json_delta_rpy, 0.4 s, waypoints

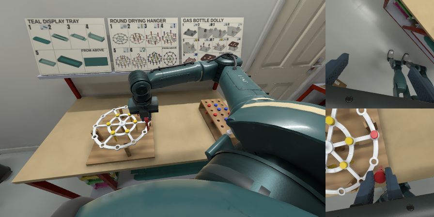R 416 -200 1045, 18 -11 -98, -51 -86 0, 20. L 406 398 1162, 0 0 -100, 0 -100 0, 110. Base. Head -37 42. Camera 96 -51 1413, 59 -45 -67, -61 -79 0

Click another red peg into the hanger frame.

{"right": {"position": {"x": 2.1, "y": 80.0, "z": -9.4}, "rotation": {"roll": 0.3, "pitch": -0.1, "yaw": 0.0}, "grip": 0.00}, "left": {"position": {"x": -0.2, "y": -0.1, "z": -0.1}}, "base": {"forward": 0.1, "left": 0.1, "turn_left": 0.0}, "head": {"pan": 0.1, "tilt": 0.0}}
